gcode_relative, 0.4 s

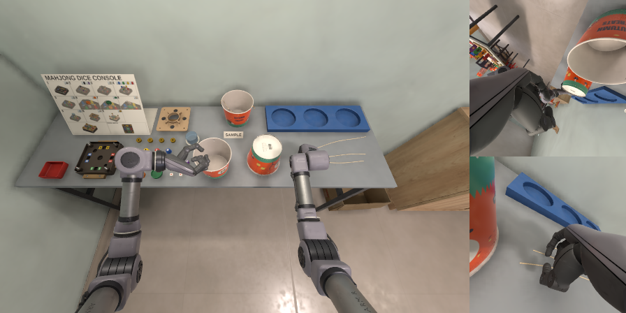R 620 -319 823, 0 0 -100, 95 -30 0, 5, tips 16 32 108, 22 60 109, 5 44 75, -11 40 66, -27 37 59. L 519 96 1074, 67 -74 -3, 60 52 61, 5, tips 16 -32 108, 22 -60 109, 5 -43 74, -11 -41 66, -27 -37 59. Base. Head 0 62. Camera 224 0 1596, 47 0 -88, 0 -100 0

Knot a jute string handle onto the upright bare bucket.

T1 G91 G1 X-0.4 Y-0.7 Z-21.7 A0.0 B0.0 C0.0 S5.1
T2 G91 G1 X0.0 Y0.0 Z0.0 A0.0 B0.0 C0.0 S4.9
